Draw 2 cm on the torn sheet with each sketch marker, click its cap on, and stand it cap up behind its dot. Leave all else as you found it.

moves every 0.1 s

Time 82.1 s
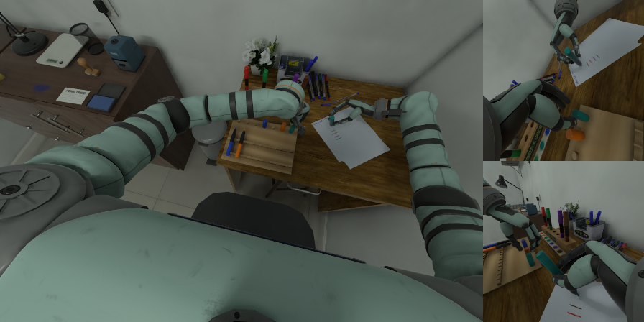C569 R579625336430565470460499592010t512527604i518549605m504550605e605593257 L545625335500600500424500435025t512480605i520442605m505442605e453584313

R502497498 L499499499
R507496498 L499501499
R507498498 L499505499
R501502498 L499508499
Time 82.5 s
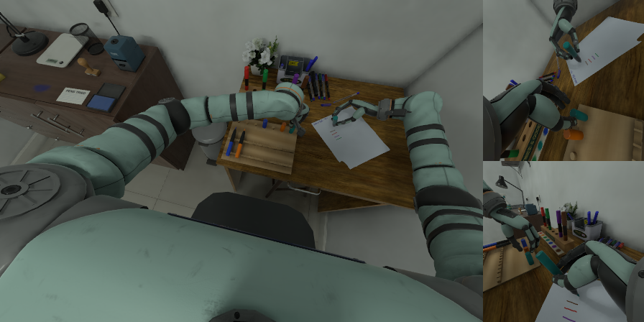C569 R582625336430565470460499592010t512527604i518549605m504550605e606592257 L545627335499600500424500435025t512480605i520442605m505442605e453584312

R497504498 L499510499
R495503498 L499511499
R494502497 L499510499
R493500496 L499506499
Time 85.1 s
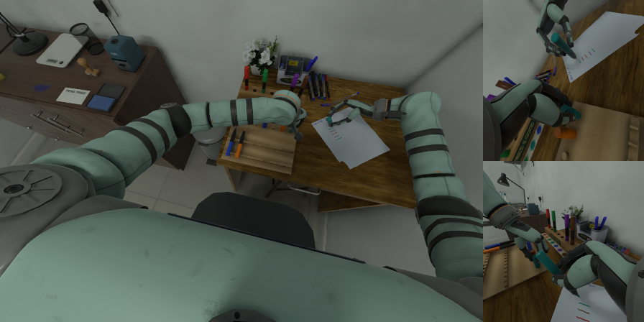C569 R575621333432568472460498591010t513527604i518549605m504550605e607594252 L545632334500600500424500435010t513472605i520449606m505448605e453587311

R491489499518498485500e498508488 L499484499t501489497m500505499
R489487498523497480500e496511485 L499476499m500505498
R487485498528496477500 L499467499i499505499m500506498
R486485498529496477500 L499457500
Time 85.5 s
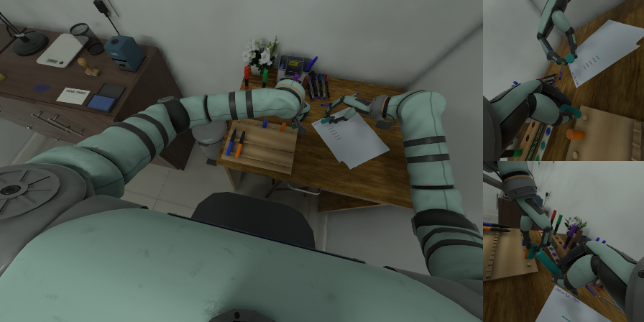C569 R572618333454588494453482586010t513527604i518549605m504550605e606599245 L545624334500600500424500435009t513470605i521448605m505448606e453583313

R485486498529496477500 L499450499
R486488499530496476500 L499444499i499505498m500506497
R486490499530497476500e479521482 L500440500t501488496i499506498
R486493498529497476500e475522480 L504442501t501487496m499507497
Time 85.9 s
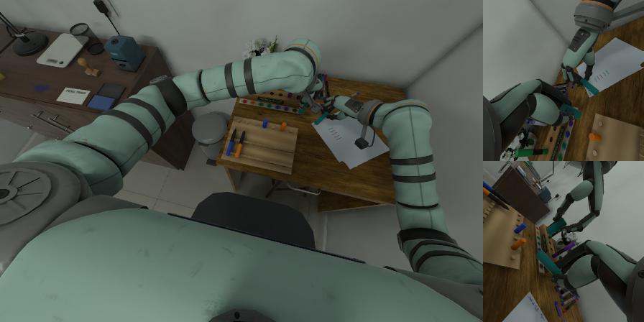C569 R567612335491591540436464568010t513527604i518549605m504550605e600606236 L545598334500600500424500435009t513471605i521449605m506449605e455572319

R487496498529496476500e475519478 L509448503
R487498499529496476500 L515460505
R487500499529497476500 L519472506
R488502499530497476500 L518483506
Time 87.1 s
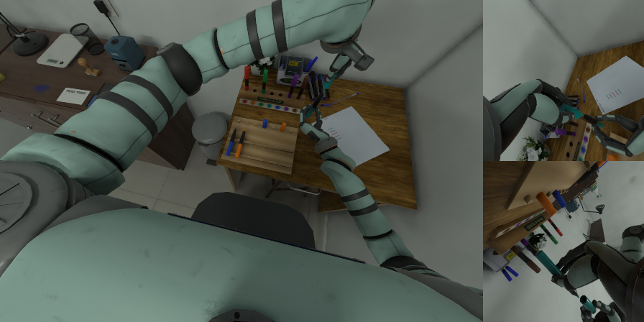C569 R555610337524485596403493524010t513527604i518549605m504549605e592613221 L556579338500600500425500434008t513470605i521449605m504449605e467558320

hold
hold
hold
L499501499501500500500
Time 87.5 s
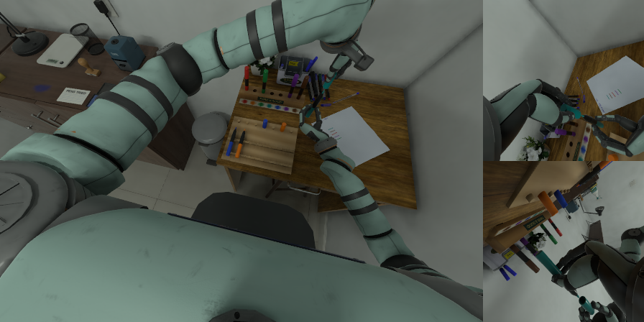C569 R555611337524484596403494523010t513527604i518549605m504549605e592613221 L556579338500600500425500434008t513470605i521449605m504449605e467558320

L499504498502500500500
L499509497502500499500
Rt502510497 L499512498502500499500
L498511499
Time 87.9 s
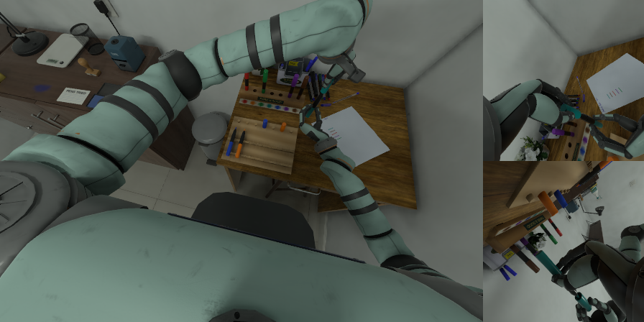C569 R555611337524484596403494523010t513527604i518549605m504549605e592613221 L556584338501600503425503434008t513470605i521449605m504449605e467561320

L498508499
L499504499
hold
Li498507498m501506498
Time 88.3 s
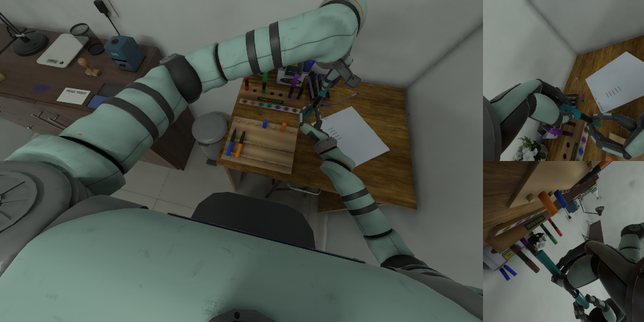C569 R555611337524484596403494523010t513527604i518549605m504549605e592613221 L556586338501600503425503434008t513470605i521449605m504449605e466562320

hold
Ri500492497 Lt501487495m500507497
Rt502511497i499491497 L498502500t501486495i498508497
Rt502512496i499490496m500496499 L498506500
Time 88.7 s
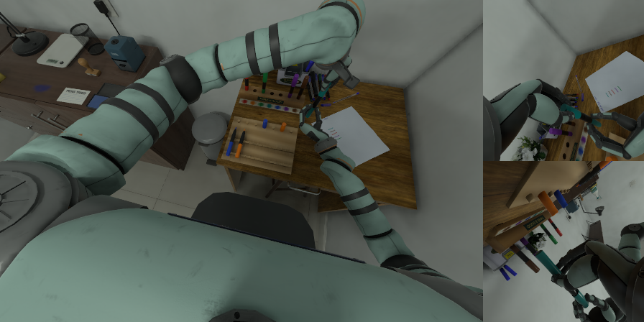C569 R555611337524484596403494523009t513527604i518549605m504549605e592613221 L556587338501600503425503434008t513470605i520449605m505449606e466563320

L499509500t501490497i499506498m500505498
L499510499
R499498499 L498509499
L498506499
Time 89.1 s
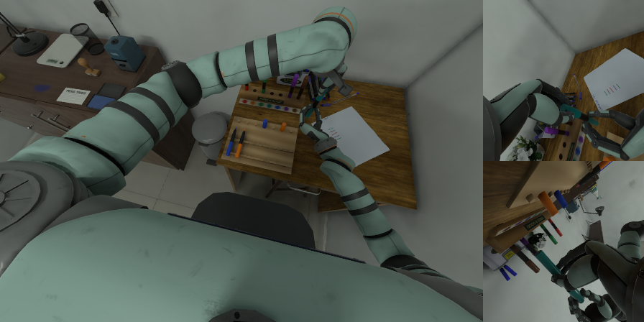C569 R555611337524484596403494523009t514527604i517548605m504549605e592613221 L556591338501600503425503434009t513470605i520449605m505449605e466565319

hold
L499500499t501488496m500506498
L499497499t501487496i498507498
L499495499t501485495m500507497
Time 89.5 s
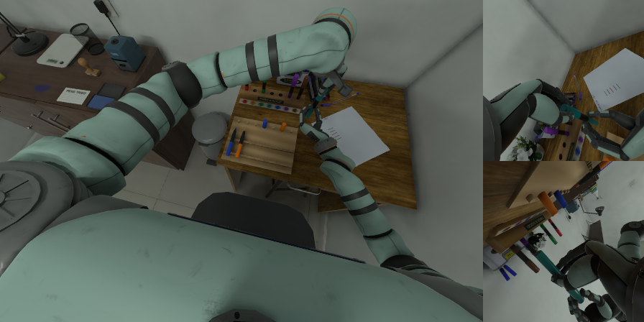C569 R555611337524484596403494523009t514527604i517548605m504549605e592613221 L556592338501600503425503434009t513470605i520449605m505449606e466566319

Li498508497
Lt500490497i499506498m500505498
hold
hold
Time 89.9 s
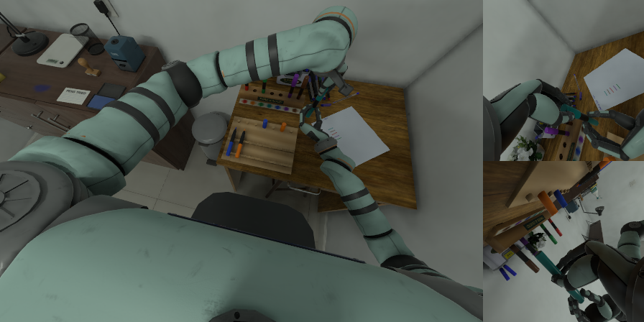C569 R555610337524484596403494523009t513527604i517548605m504549605e592613221 L556591338501600503425503434009t513471605i520449605m505449606e466565319

hold
Rt501510498i500493498m500497499 Lt501490497i499505498
R499499499t500503499i500498499m500499499 Lt501492498i499504499m500504499
R499499498t500499500i500501500m500501500 Lt500493498m500503499
Rt500499500i500501500m500502500 Lt500494498i499503499
R498498498t501498500i500502500m500502500
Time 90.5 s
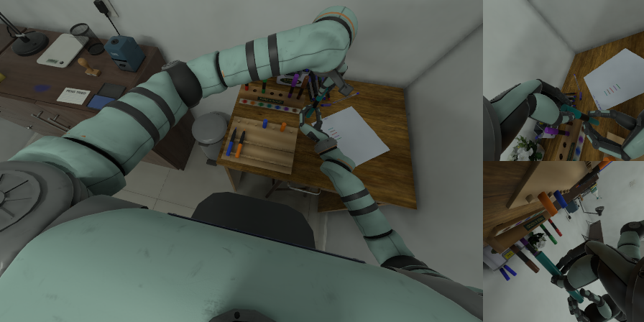C569 R555611337524484596403494523012t513525604i518549605m504550605e592613221 L556591338501600503425503434010t513471605i520449606m505448606e466565319

R498499498t501498500i500502500m500503500 Lt500495499m500503499
R498499497t501495500i500507500m500507500
R497499494499500500500t500496500 L498498500
R493500489497500501500 L494498503
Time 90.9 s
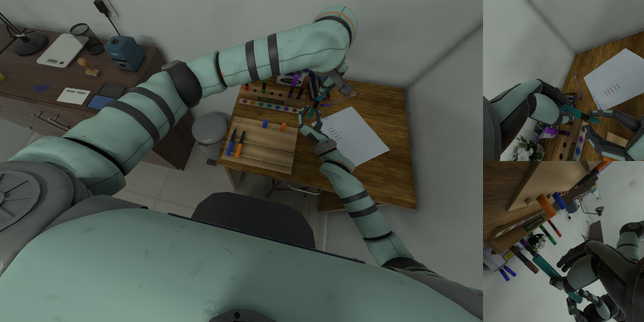C569 R555611336524484596403494524022t513521604i518555605m504556605e592613219 L556591338501600503425503434010t513472605i520449605m505449606e466565319

R487501485493499502500t499500500i500503500 L489499506
R478503484486498504500 L480500512501500499500
R471504485480498506500 L472500518
R464504488473497508500e474511501 L464501524500500498500
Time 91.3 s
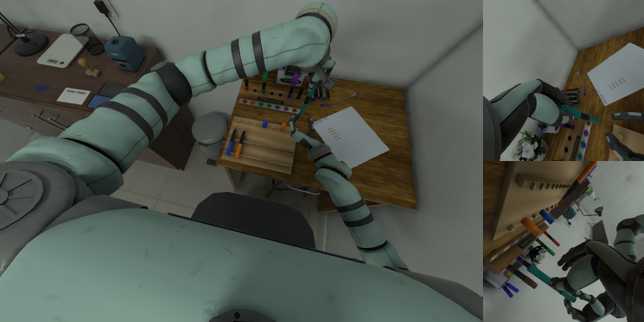C569 R546614329523505597403493523024t513521604i518558605m504557605e586615214 L548591344502600504425504434010t513472605i520449605m505449606e458567321

R460505490468496509500e468512512 L459503529501500498500
R459505492467496509500 L458503530502500498500
R459505493466496509500e476505535 L459503528502500498500
R459505493465496510500e492499547 L464503525503500496500
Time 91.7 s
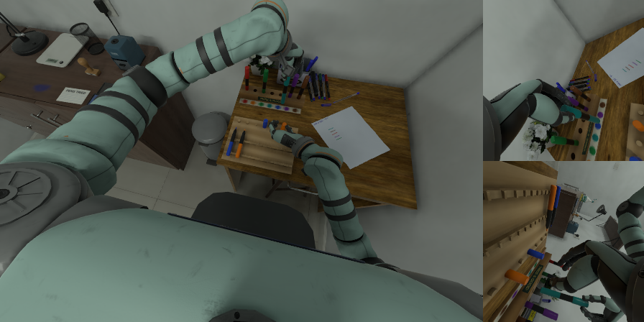C569 R528618325513554583403489522024t512521604i518558605m504557605e574619223 L531593357505600506425508434010t513472605i520449605m505449606e442569321

R459506493465496510500e504492555 L471505521504500493500
R460507494465496509500e504488557 L479507516506501491500
R461507494465496509500e502484556 L484508512507500489500
R462508495467496509500e502480553 L488508509507500489500
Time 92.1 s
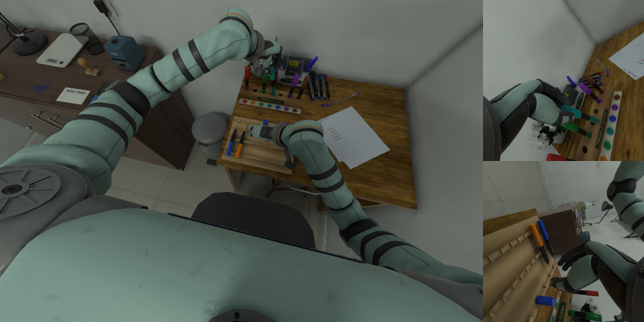C569 R510622321499589545404487523024t512521604i518558605m504557605e574615246 L521596365518597514427523436010t513472605i520449605m505449606e429576316

R465509496469496509500e500480546 L492507506507500491500
R472511496474497508500e498483535 L495505504505500494500
R480511497481498506500e500486525 L497503502503500496500
R489509499489499504500e502490515
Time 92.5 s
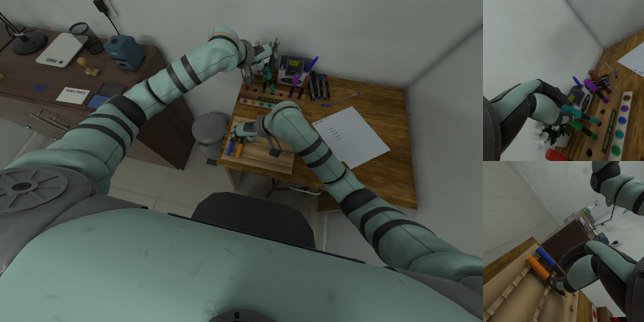C569 R496628318487599508404486524024t512521604i518558605m504557605e573608261 L519599368528594521430535438010t513472605i520449605m505449606e425581312

R496507499495499502500e503494508 L500499499501500499500
R500503499
hold
Lt501494498i500502500
